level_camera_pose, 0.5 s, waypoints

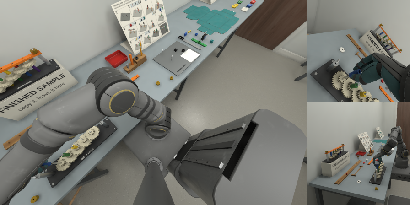R -397 428 -37, 0 100 -1, -76 0 65, 6, tips 13 29 104, 20 49 105, 5 47 106. Base. Camera 551, 0 90 44, 100 0 0
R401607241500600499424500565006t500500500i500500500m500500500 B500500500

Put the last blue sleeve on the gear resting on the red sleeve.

R401609241502600501424501565000t499507498i499497499m500496498
